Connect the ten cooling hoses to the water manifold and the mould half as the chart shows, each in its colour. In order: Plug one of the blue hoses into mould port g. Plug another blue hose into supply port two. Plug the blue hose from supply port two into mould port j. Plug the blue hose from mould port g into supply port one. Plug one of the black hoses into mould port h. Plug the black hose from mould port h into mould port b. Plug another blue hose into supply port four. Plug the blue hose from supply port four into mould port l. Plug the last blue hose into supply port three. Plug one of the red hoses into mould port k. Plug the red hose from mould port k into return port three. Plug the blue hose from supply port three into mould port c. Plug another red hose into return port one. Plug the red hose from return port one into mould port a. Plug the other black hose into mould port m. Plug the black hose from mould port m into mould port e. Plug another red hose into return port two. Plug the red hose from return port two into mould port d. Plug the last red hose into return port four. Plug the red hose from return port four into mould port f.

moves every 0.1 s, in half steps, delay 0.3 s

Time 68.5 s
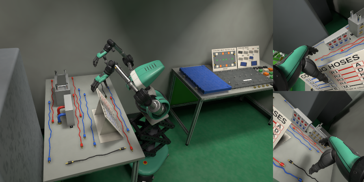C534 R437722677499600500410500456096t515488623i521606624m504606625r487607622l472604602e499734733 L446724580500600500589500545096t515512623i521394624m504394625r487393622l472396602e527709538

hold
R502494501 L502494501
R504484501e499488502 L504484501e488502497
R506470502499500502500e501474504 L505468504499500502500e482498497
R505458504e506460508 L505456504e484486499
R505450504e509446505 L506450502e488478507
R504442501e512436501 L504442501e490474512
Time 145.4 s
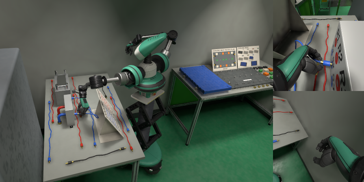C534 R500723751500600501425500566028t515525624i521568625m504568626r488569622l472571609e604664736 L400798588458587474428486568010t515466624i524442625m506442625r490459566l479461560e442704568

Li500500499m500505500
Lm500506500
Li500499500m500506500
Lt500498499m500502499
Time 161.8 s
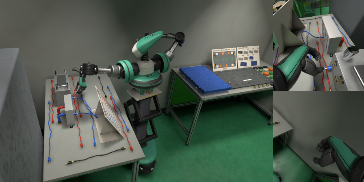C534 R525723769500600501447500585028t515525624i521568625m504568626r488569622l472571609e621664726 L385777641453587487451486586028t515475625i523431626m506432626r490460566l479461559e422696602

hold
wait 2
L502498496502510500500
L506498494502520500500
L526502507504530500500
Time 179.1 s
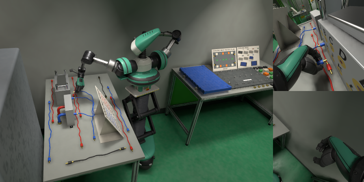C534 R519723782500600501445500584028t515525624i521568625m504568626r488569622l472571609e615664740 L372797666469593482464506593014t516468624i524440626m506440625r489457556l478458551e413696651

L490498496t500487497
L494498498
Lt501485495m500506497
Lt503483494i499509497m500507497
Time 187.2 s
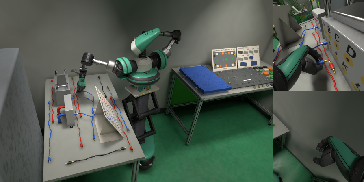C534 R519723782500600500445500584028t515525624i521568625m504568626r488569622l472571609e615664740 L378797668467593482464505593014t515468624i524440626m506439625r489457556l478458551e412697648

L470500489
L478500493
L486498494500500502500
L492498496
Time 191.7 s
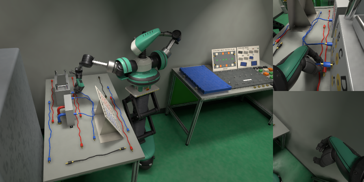C534 R519723782500600500445500584028t515525624i521568625m504568626r488569622l472571609e615664740 L374798666458587474429486569007t514472625i524451625m507449627r490460566l479461560e412701646

Lt502489498m499506498r500500497l501499497
Lm500506497r500500497
Lt502488498r500500497l500500498
Lt502487497m499507497r500499498l500500498
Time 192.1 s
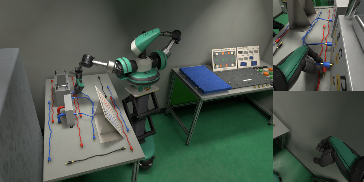C534 R519723782500600500445500584028t515525624i521568625m504568626r488569622l472571609e615664740 L374798666457587474429485569006t514470625i524452625m506448627r490460562l479461556e412701646

L492500498
L486500494
L482500494t502486496i498505498m500508496r499499499l500499499
L478502493t503486496i498506498r499499498
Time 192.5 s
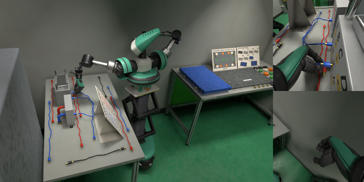C534 R519723782500600500445500584028t515525624i521568625m504568626r488569622l472571609e615664740 L373798666458587474429486569005t513470625i524452625m506448627r490459559l479460554e412701646

L476504493t504485496m499509496l500499499
L474504493t504484495i498507497r500499498l500499498
L474502497t505483495i497508497m499510495
L476500497t506482495i496510496m499512494
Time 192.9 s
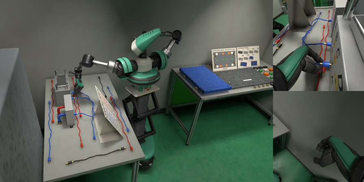C534 R520723782500600500445500584028t515525624i521568625m504568626r488569622l472571609e615664740 L373798666458587474428486568004t511468625i524451625m507448627r490458558l478459553e412701647

L478500495r500499499
L480500490t505489497i498508497m499509496
L482502488t505490498i499507498m501508497r500500501l501501502
L484506488r500501503
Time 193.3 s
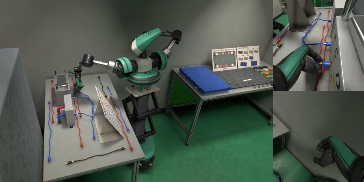C534 R520723782500600500445500584028t515525624i521568625m504568626r488569622l472571609e615664740 L372797666458587474428486568003t510466624i524450626m505448627r490457556l478458551e412701647

L484508492
L486508498
Lr500501501l500500502
hold
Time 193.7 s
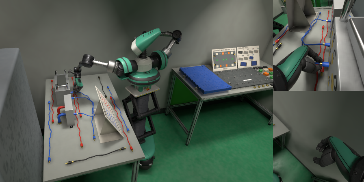C534 R519723782500600500445500584028t515525624i521568625m504568626r488569622l472571609e615664740 L371797665458587474428486568003t510467625i525451625m507447628r490458559l479460553e412701646

L486506498
hold
L488506498
L494504500
L502504500
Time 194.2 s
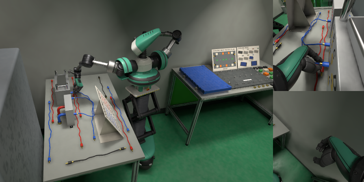C534 R520723782500600500445500584028t515525624i521568625m504568626r488569622l472571609e615664740 L371797665458587474428486568003t510467625i525451625m507447628r490459560l478460555e412701646

L506504502
L510504502t505488497i498506498m499510495
Lt505486497i497506498r500499500l501500499
Lt505484496m498510495r500499499
hold
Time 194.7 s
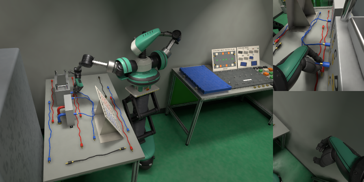C534 R519723782500600501445500584028t515525624i521568625m504568626r488569622l472571609e615664740 L372797665457587474429485568004t511468625i525452625m507448628r490459560l478460555e412700646

Lt505482495i497507497m498511494r500499498l500499498
Lt505481495
Lt505487496i499501499m500504496r500500501l500500501
Lt504498498i502489501m500492497r500502505l501501504
Lt504506499i502483500m499483498r500501503l501503504
Lt503507499i501483500m499485498r500503504l500501505
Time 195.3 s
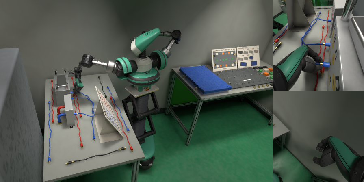C534 R519723782500600501445500584028t515525624i521568625m504568626r488569622l472571609e615664740 L372797665457586474429485568003t511468625i523452625m507449628r490458558l479459553e412700646

Lt501507500i499488500m499489500r500501503
Lt500503500i498495500m500497500r500501503l500500502
Li499499500l500500501
L502494502m500501500r500499501
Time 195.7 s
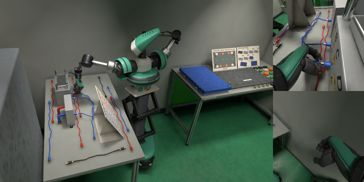C534 R519723782500600500445500584028t515525624i521568625m504568626r488569622l472571609e615664740 L373798666457587474429485568025t515473624i525434625m506432625r490460563l479461558e412700646

L510460506r500499501
L518422508e507468462
L516400506
L510402500
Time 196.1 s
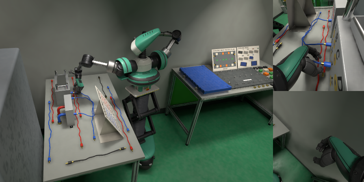C534 R519723782500600500445500584028t515525624i521568625m504568626r488569622l472571609e615664740 L373797666458587474429486569029t515475624i524432625m506431625r490460565l478461560e412699644

L502436500
L500476500
hold
hold
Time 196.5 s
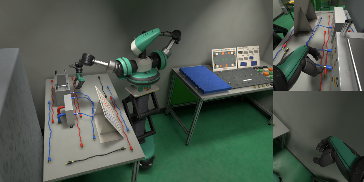C534 R519723782500600500445500584028t515525624i521568625m504568626r488569622l472571609e615664740 L376778667457587475429485569029t515475624i524432625m506431625r490460566l478461560e414692636

hold
hold
B496501500
B487504500
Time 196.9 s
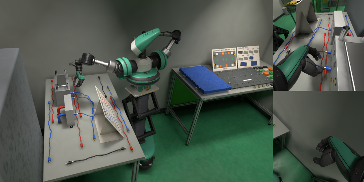C534 R519723782500600500445500584028t515525624i521568625m504568626r488569622l472571609e615664740 L375777667458587474429486568029t515475624i524432625m506431625r490460566l478461560e414692636

B474507500
B461511500
B451514500
B444516500
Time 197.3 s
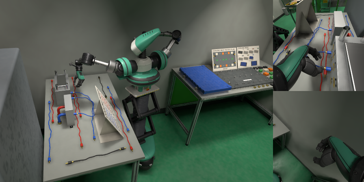C534 R520724780500600500445500584028t515525624i521568625m504568626r488569622l472571609e617664735 L376777664458587473428486568029t515475624i524432625m506431625r490460566l478461560e416692631

B441517500
B441517500
B446516499
B454513499
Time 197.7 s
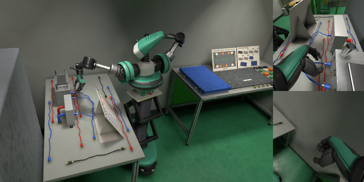C534 R527723757500600501445500584028t515525624i521568625m504568626r488569622l472571609e624664713 L383777642458587474428485568029t515475624i524432625m506431625r490460566l478461560e422692609

B465510500
B477506501
hold
hold
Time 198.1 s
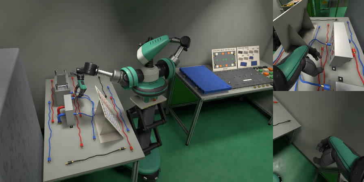C534 R534722734500600501446499584028t515525624i521568625m504568626r488569622l472571609e630664694 L390776619457587475429485568029t515475624i524432625m506431625r490460566l478461560e428692590

hold
hold
hold
L502498494500500500500
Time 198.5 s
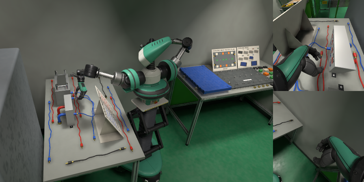C534 R534723733500600501445500584028t515525624i521568625m504568626r488569622l472571609e630664692 L391777618457587474429485568029t515475624i524432625m506431625r490460566l478461560e429692588

hold
hold
hold
hold
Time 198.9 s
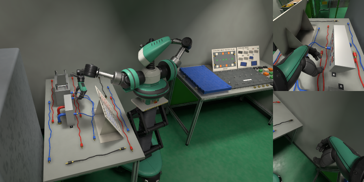C534 R534723733500600501445499584028t515525624i521568625m504568626r488569622l472571609e630664692 L391777617458587474429486568029t515475624i524432625m506431625r490460566l478461560e429692588

L509504476500492496500
L519510450498482494500
L530518425492474494500
L538520411486468496500
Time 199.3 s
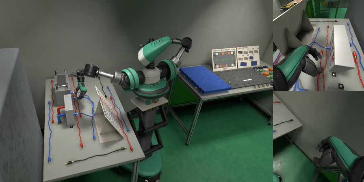C534 R534723733500600500445500584028t515525624i521568625m504568626r488569622l472571609e630664692 L391777618458587474428486568029t515475624i524432625m506431625r490460566l478461560e429692587

L544522405478468499500e507508460
L546520403474470501500e509500468
L546518403470470503500
L546518403470470503500
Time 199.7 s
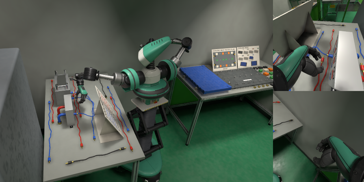C534 R534723733500600500445500584028t515525624i521568625m504568626r488569622l472571609e630664692 L397780601467586461416492554029t515475624i524432625m506431625r490460566l478461560e430696576

L544516403474472499500
L544516401480472494500
L544512399492472492500
L542506401504472490500
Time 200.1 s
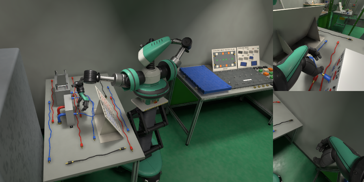C534 R534723733500600500445500584028t515525624i521568625m504568626r488569622l472571609e630664692 L407784580476575438407500536029t515475624i524432625m506431625r490460566l478461560e432696570

L534500419512478490500
L525498439514482492500
L519498452514486494500
L517498454516486494500
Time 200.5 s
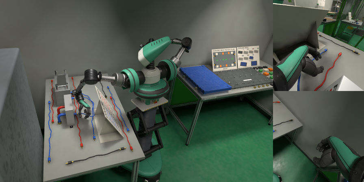C534 R534723733500600500445500584028t515525624i521568625m504568626r488569622l472571609e630664692 L416786559493574433402506517029t515475624i524432625m506431625r490460566l478461560e435689567

L517498454516486494500
L517498452516486496500
L519498452516486496500
L519498452516486496500
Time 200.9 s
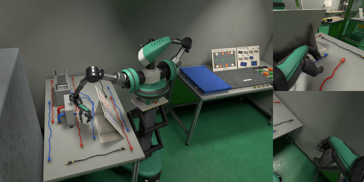C534 R534723733500600500445500584028t515525624i521568625m504568626r488569622l472571609e630664692 L420786549504581441401510507029t515475624i524432625m506431625r490460566l478461560e438685565

L519500452516486496500
L521502451516486496500
L521504449514484496500
L521508445514482496500
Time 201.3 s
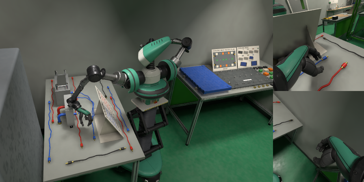C534 R534723733500600500445500584028t515525624i521568625m504568626r488569622l472571609e630664692 L424786539512587452401513499029t515475624i524432625m506431625r490460566l478461560e441682562

L528526431516476494500
L534540419518472494500
L530546427512474494500
L519538448506480496500
